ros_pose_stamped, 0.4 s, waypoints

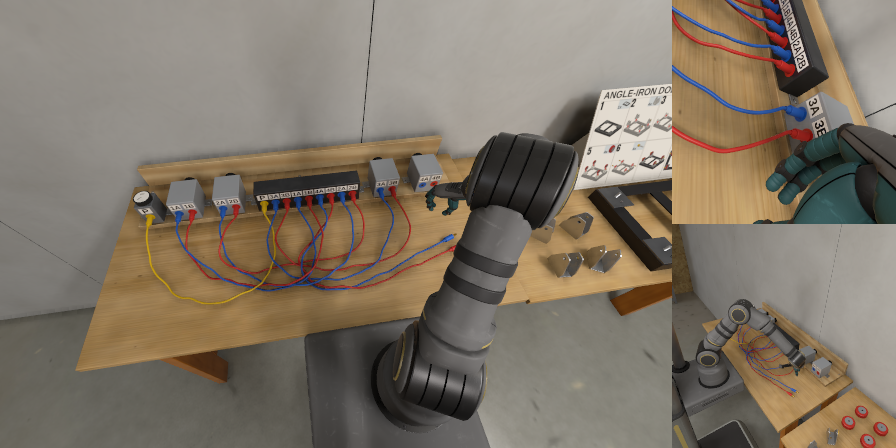R 442 -194 941, 8 -8 -99, 71 70 0, 22, tips 12 22 104, 20 57 105, 5 57 105. Base. Head -9 55. Camera 11 147 1552, 57 -9 -82, -15 -99 0
pose: {position: {x: 0.4423, y: -0.1937, z: 0.9410}, orientation: {x: 0.386, y: 0.921, z: -0.023, w: 0.052}}
gripper: {position: 0.0219}
thumb: {thumb_x: 0.0125, thumb_y: 0.0223, thumb_z: 0.1045}
index: {index_x: 0.0198, index_y: 0.0565, index_z: 0.1051}
middle: {middle_x: 0.0055, middle_y: 0.0570, middle_z: 0.1052}
base: {forward: 0.0000, left: 0.0000, turn_left: 0.000}
head: {pan: -0.151, tilt: 0.958}

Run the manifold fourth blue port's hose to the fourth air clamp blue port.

pose: {position: {x: 0.4118, y: -0.2285, z: 0.9214}, orientation: {x: 0.604, y: 0.795, z: -0.025, w: 0.051}}
gripper: {position: 0.0223}
thumb: {thumb_x: 0.0125, thumb_y: 0.0224, thumb_z: 0.1045}
index: {index_x: 0.0204, index_y: 0.0568, index_z: 0.1047}
middle: {middle_x: 0.0053, middle_y: 0.0574, middle_z: 0.1046}
base: {forward: 0.0001, left: 0.0000, turn_left: 0.000}
head: {pan: -0.150, tilt: 0.958}
